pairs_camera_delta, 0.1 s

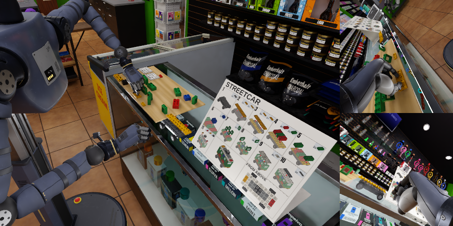R -78 90 914, 77 19 61, 45 -84 -31, 0, tips 21 44 80, 18 47 124, 6 43 74, -10 40 66, -22 39 60. L -187 -116 1284, 13 76 64, -57 -47 67, 6, tips 15 -33 124, 15 -64 126, 6 -44 75, -10 -40 66, -22 -39 60. Base. Camera 674, 0 -82 -58

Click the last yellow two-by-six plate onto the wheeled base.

R: position x=+0 y=+0 z=+1 rotation rx=-0.1 ry=+0.0 rz=+0.0 thumb thumb_x=+0 thumb_y=+1 thumb_z=+0 index index_x=+0 index_y=+0 index_z=+0 middle middle_x=+0 middle_y=+0 middle_z=+0 ring ring_x=+0 ring_y=+0 ring_z=+0 little little_x=+0 little_y=+0 little_z=+0 | L: position x=-11 y=-11 z=+23 rotation rx=+0.1 ry=-0.1 rz=+0.3 grip=+2 thumb thumb_x=+0 thumb_y=+3 thumb_z=+1 index index_x=+0 index_y=+0 index_z=+0 middle middle_x=+0 middle_y=+0 middle_z=+0 ring ring_x=+0 ring_y=+0 ring_z=+0 little little_x=+0 little_y=+0 little_z=+0 | base forward=+0 left=+0 turn_left=+0.0
